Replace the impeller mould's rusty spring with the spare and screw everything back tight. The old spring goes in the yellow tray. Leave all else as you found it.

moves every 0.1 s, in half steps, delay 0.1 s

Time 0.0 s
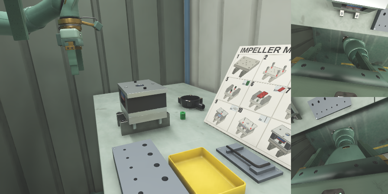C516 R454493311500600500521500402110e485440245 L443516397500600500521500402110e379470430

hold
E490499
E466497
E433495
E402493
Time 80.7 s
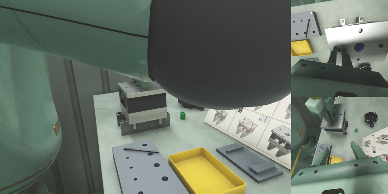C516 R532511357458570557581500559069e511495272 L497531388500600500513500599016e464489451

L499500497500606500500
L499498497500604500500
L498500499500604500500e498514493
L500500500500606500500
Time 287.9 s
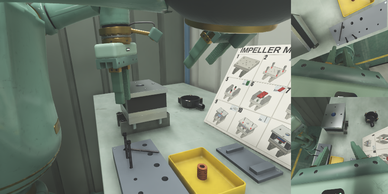C516 R531511356458571557581501559070e512486269 L486530348500600501472501404022e477456417

L499520477498472499500e505512478
L499520483498474499500
L500522487498478499500
L499524489500486500500
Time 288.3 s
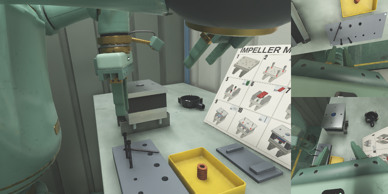C516 R531511356458571557581501559070e512486269 L486535343500600500493500400022e478458411

L498524493500492500500
L499520496
L501516498
L500510500
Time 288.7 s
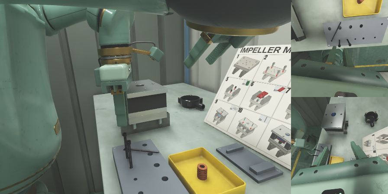C516 R531511356458571557581500559070e512486268 L486540341500600500501500400022e478460408

hold
hold
hold
L498504499500500500503
L497512501500500500497
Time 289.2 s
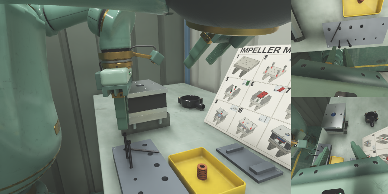C516 R531511356458571557581500559070e512486268 L486541341500600500500500400022e478461408

L499518502
L499522502500500500492
L498520499
L496516499
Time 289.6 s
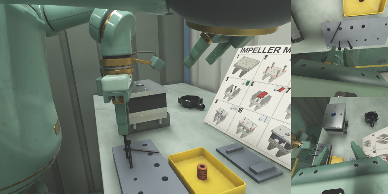C516 R531511356458571557581501559070e512486268 L486545341500600500500500400025e479464408

hold
hold
hold
L499502502500500500497
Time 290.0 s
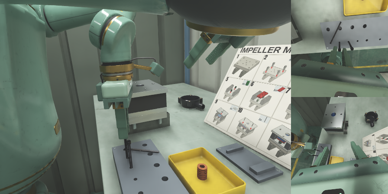C516 R531511356458571557581500559070e512486268 L485547341500600500500500400017e479465408

L497506501500500500483
hold
hold
hold
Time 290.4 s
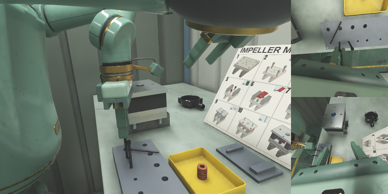C516 R531511356458571557581500559070e512486268 L485548341500600500500500400009e479465408

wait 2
L500496500
L500488500
L500478500
L498474499
L500472500
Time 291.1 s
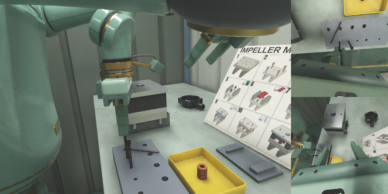C516 R531511356458571557581501559070e512486268 L485545341500600500500500400009e479464408

L500468500
L500462500
L500456500
L497452501
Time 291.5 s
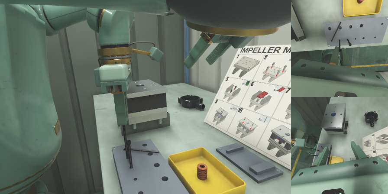C516 R531511356458571557581501559070e512486268 L486537341500600500500500400009e478457409

L497446501
L499442504500494500500
L499440504500490500500
L498442506500486500500
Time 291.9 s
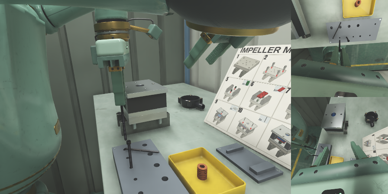C516 R531511356458571557581501559070e512486268 L486526342500600500502500400009e476451410

L499446508500482500500
L500454515500482500500
L499458523500480500500
L499462537502478501500e483474532
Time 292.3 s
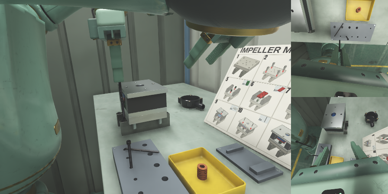C516 R531511356458571557581500559070e512486268 L485514344500600500516500401009e471440414

L499464550502476501500
L497466562500476500500
L495468570500476500500
L496476570501474503500
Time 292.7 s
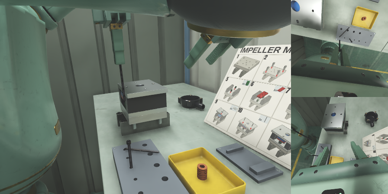C516 R532511356458571557581500559070e512487268 L485507354501600500531500405009e467436423

L499486569501474503500
L501494568502474501500
L501496568500472500500
L502498566500472500500
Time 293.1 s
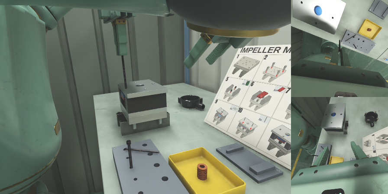C516 R532511356458571557581500559070e512487268 L485503369500600500550500413009e460432436

L502500566502474501500
L503500564502474501500
L503498564502474501500
L501498561500474500500
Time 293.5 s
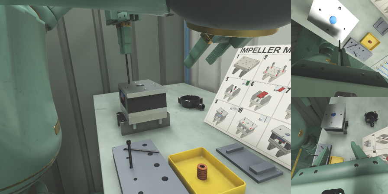C516 R531511356458571557581500559070e512487268 L486503384500600500567500425009e453431446

L500498559500474500500
L501500557502476501500
L501500555502476501500
L503498551501476498500
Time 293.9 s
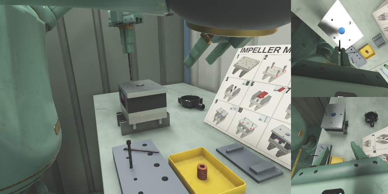C516 R531511356458571557581500559070e512487268 L486503397500600500580500440009e446432455

L503498549501478498500
L502500545502480501500
L504502541502482501500
L503506537500484500500e485514520
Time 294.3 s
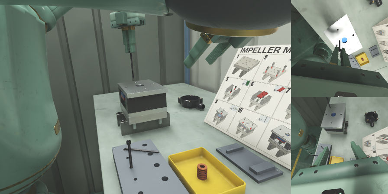C516 R531511356458571557581500559070e512487268 L487503408500600500589500454009e440433461

L502510532500488500500
L502514528500492500500
L500514521
L501512517
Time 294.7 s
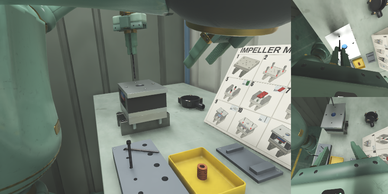C516 R531511356458571557581500559070e512486268 L488506416500600500593500463009e437436465

L501508515
L499504508
hold
hold
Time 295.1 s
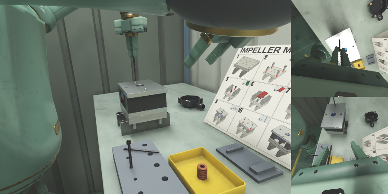C516 R531511356458571557581501559070e512486268 L488508419500600500593500463009e436437467

hold
L499500497
L497502497
L497504497
L497506497
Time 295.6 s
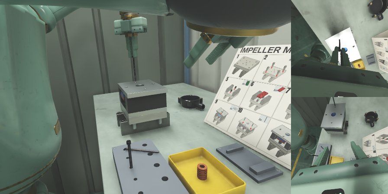C516 R531511356458571557581501559070e512486269 L488508418500600500593500463009e436437467

L498508499
L500508500
L498508499
L498510499
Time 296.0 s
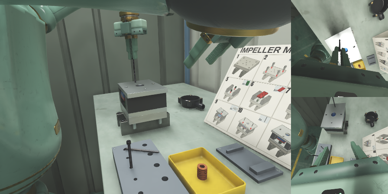C516 R531511356458571557581501559070e512486269 L488510418500600500593500463009e437438467

L498510499
L498510499
L498506499
L498502499
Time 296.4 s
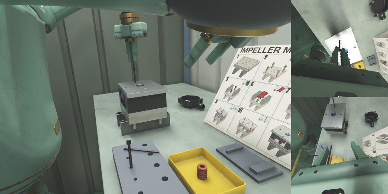C516 R531511356458571557581501559070e512486269 L488512418500600500593500463009e437439467

hold
hold
L500500500
L501502503
L499504502
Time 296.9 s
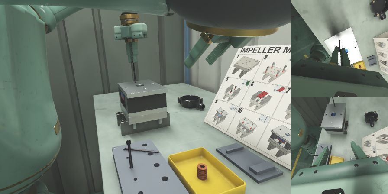C516 R531511356458571557581501559070e512486268 L488513418500600500593500463009e438440467

L500504500
L498506499
L498508499
L498510499
